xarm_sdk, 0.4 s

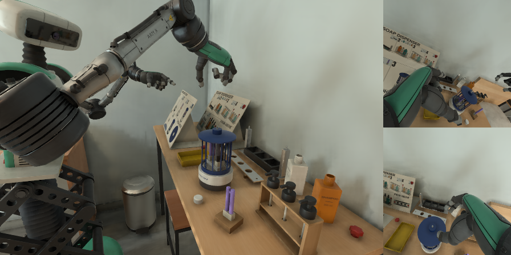R 533 -306 390, 20 43 -88, 96 -26 10, 55, tips 15 12 124, 23 82 125, 6 82 125, -10 40 66, -21 39 59. L 488 51 351, 5 -93 -36, -100 -5 -2, 72, tips 15 12 123, 15 -106 124, 6 -44 74, -10 -40 67, -21 -39 60. Camera 211 -812 442, 42 85 -31, 90 -44 0
right.set_servo_cartesian([533.3, -305.6, 390.5, 173.6, -27.7, 78.1])
right.set_gripper_position(486)
right.move_thumb(14.5, 11.9, 124.2)
right.move_index(23.3, 81.6, 124.9)
right.move_middle(6.3, 81.9, 125.0)
right.move_ring(-9.5, 40.0, 66.1)
right.move_little(-21.2, 39.0, 59.4)
left.set_servo_cartesian([488.0, 51.1, 351.4, -177.6, -68.6, -89.5])
left.set_gripper_position(636)
left.move_thumb(15.1, 12.3, 123.0)
left.move_index(15.4, -105.5, 123.8)
left.move_middle(5.8, -43.6, 74.2)
left.move_ring(-10.2, -39.7, 66.9)
left.move_little(-21.0, -38.9, 60.1)

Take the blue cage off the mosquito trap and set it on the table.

right.set_servo_cartesian([551.9, -300.7, 301.5, 177.2, -44.1, 57.3])
right.set_gripper_position(487)
right.move_thumb(14.6, 11.7, 124.2)
right.move_index(23.3, 81.7, 124.9)
right.move_ring(-9.6, 40.0, 66.2)
right.move_little(-21.0, 39.0, 59.4)
left.set_servo_cartesian([486.9, 50.6, 351.6, -177.5, -68.6, -89.7])
left.set_gripper_position(635)
left.move_thumb(15.0, 12.0, 123.1)
left.move_index(15.4, -105.6, 124.0)
left.move_middle(5.8, -43.4, 74.6)
left.move_ring(-10.2, -39.6, 66.6)
left.move_little(-21.3, -38.8, 60.6)
